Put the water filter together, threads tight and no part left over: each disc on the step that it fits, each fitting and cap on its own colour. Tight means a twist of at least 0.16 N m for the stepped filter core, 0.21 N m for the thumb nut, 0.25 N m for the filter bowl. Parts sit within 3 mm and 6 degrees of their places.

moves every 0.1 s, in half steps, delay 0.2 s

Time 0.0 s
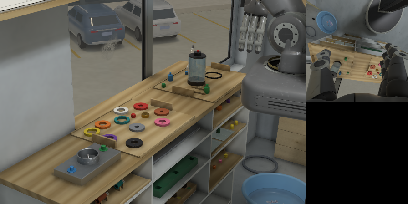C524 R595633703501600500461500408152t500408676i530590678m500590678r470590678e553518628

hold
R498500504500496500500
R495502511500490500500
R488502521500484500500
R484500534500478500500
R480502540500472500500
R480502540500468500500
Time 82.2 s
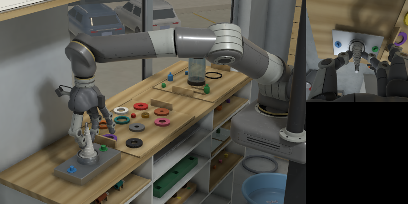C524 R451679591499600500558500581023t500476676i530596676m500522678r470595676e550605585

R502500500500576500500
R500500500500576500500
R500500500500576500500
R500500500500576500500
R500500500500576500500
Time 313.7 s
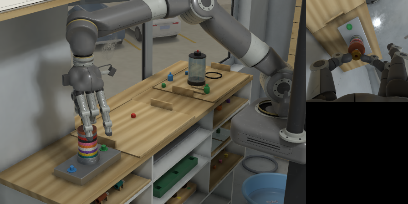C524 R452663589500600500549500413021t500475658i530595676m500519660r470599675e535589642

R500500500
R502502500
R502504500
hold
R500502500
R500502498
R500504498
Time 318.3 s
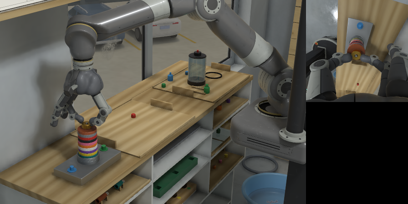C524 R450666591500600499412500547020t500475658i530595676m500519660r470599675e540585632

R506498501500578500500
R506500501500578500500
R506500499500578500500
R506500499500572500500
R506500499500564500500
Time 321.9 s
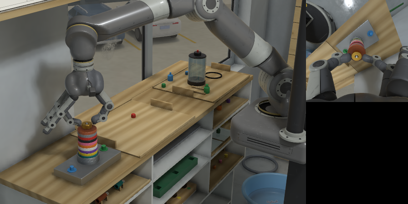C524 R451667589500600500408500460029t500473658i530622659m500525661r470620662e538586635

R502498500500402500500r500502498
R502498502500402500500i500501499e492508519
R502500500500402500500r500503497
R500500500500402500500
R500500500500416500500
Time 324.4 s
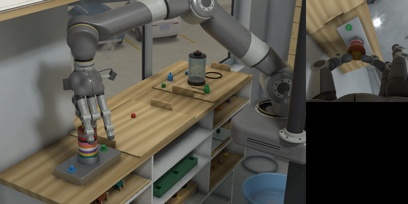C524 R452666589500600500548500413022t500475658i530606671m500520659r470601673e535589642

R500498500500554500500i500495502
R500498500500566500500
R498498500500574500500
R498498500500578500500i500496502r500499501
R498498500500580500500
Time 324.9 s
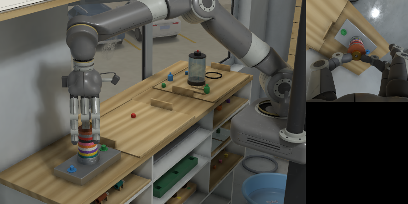C524 R451666589501600500502500400022t500475658i530599675m500520659r470596676e536588640

R498498500500580500500
R500498500500580500500e502496496
R500498500500578500500
R500500502500578500500
R500500502500580500500
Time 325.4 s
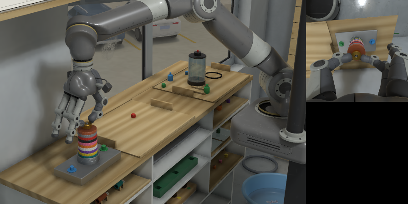C524 R451666589501600500431500428021t500475658i530595676m500520659r470595676e537587637

R500500502500580500500
R500498502500580500500
R500498502500578500500
R500498502500578500500
R500498504500580500500
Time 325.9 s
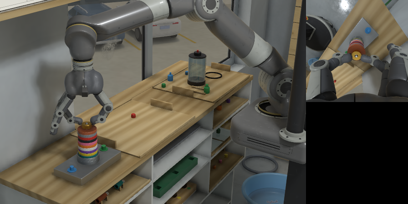C524 R450666590500600499400500497021t500475658i530595676m500520659r470595677e538586634

R500498502500580500500
R502500502500578500500
R502500502500578500500
R502500502502580500500
R502500502502580500500
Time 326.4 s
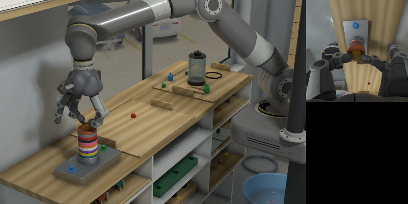C524 R450666591500600499426501567021t500475658i530595676m500520659r470595677e540585630

R502500500500578500500
R502500500500574500500
R502500500500568500500
R502500500500556500500
R502502500500540500500
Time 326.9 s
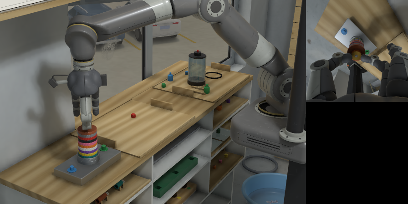C524 R451667591500600500492500600021t500475658i530595676m500520659r470595677e542585626

R502502500500524500500
hold
hold
R502500500500496500500
R500500500500478500500t500503499m500496499
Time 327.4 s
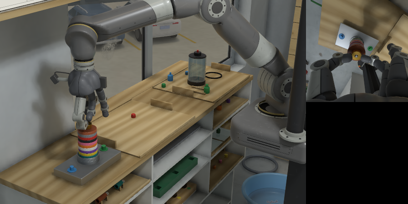C524 R451667591500600500519500598021t500475658i530595676m500520659r470595677e543584625

R500500500500456500500t500499500m500500501
R500500500500430500500t500498500m500502500
R498500500500410500500t500497500m500503500
R496500500500404500500t500496500m500504499e491504523
R498500502500402500500t500498500i500513493m500503500r500513493
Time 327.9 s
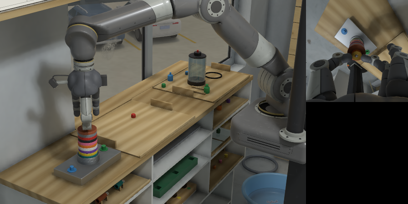C524 R451667591500600500468500595024t500474658i530595676m500522660r470595677e542585627

R498500502498402500500i500517491m500503501r500517491
R498500498498402500500i500517490r500517490
R498500500500402500500i500515489r500515490
R500500500500402500500i500512491r500511492
R500500500500402500500i500511491r500510491
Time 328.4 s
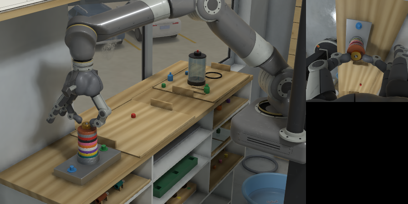C524 R450667590500600499407500537030t500472658i530612667m500525660r470612667e540586632

R502500498500402500500
R500498498500402500500r500505496
R500498498500402500500i500504497
R500498500500402500500r500505496
R502500500500402500500i500503497r500504496
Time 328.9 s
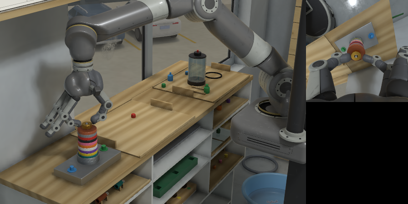C524 R450667589500600499417500445030t500472658i530621660m500525660r470620661e538587635

R502500500500402500500
R504500500500402500500r500501499
R502498500500402500500
R502498500500406500500e492510515
R502500500500424500500
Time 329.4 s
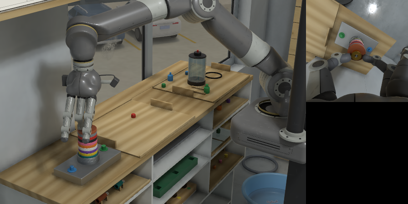C524 R451667589501600500507500400030t500472658i530625657m500525660r470625657e536588640

R500502502500446500500
R502500500500472500500
hold
hold
Rt500505500m500496500
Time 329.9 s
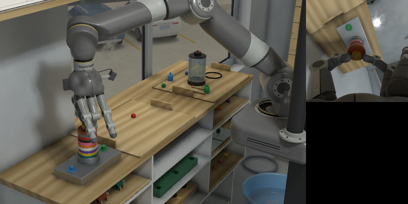C524 R452667589501600500549500413030t500472658i530625657m500525660r470624657e535589642

Rt500508500m500492500
Rt500502499i500498502m500497499r500499501
R500500500t500499500i500500501m500497500r500500499
Rt500500499m500498499r500500499
Rt500503498i500497502m500494498r500497503
Rt500506497i500493506m500491496r500495504
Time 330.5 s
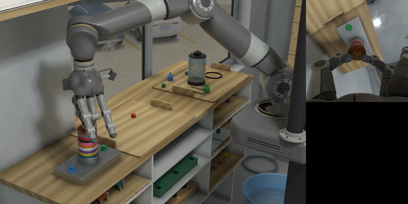C524 R452667589501600500549500413022t500475658i530624657m500521660r470624658e535589642

Ri500491507m500490496r500492506
Rt500507497i500493506r500492506
Ri500495504m500489495r500492506
Ri500497502r500492505
Rr500492505
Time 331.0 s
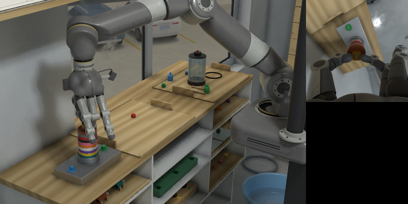C524 R452667589501600500549500413021t500475658i530611668m500520660r470616664e535589642

Ri500498501r500492505
R500500500500502500500r500492504
R500500500500514500500r500492504
R500500500500528500500i500503498r500493504
R500500500500544500500
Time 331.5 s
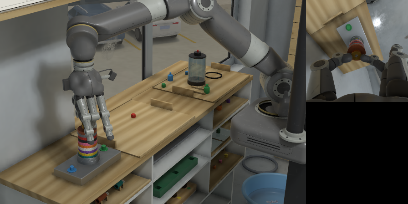C524 R452667589501600500548500412021t500475658i530605672m500520660r470605671e535589642

R500500500500558500500r500496503
R498500500500570500500r500496502
R498500500500576500500
R498500500500578500500
R498500500500580500500
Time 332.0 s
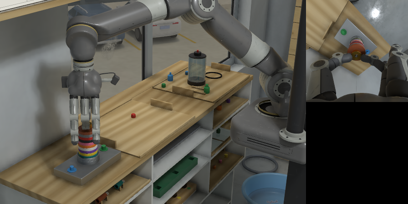C524 R451667589501600500502500400021t500475658i530604673m500520660r470597675e536589640

R498500502500580500500
R498500502500580500500
R498500500500578500500
R498500500500578500500e504496496
R500500502500580500500
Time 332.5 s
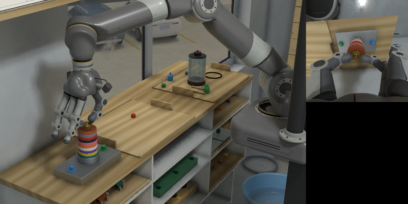C524 R450667589501600500431500427021t500475659i530604673m500519660r470595676e537588636

R500500502500580500500
R500500500500578502500
R500500500500578502500
R500502502500578500500
R500502502500580500500
